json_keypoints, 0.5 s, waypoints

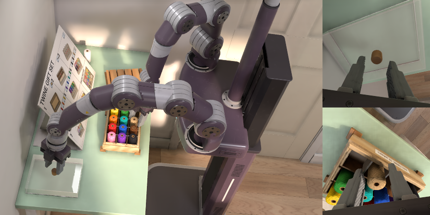R 294 -1 64, 13 12 -98, -72 70 -1, 44. L 574 269 84, 9 14 -99, -87 49 -1, 40. Base. Camera 335 1106 1522, -7 -63 -77, -99 -4 13
{"right": {"points": [278.4, -15.0, 182.6, 316.3, -22.7, 64.6, 270.7, 21.6, 64.2]}, "left": {"points": [563.4, 253.0, 202.8, 547.5, 283.9, 84.1, 600.1, 254.5, 84.7]}, "base": [0.0, 0.0, 0.000]}

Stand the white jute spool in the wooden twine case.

{"right": {"points": [280.2, -15.2, 201.5, 318.4, -22.6, 83.6, 272.7, 21.7, 83.2]}, "left": {"points": [564.1, 253.6, 202.3, 548.1, 284.5, 83.6, 600.7, 255.1, 84.1]}}
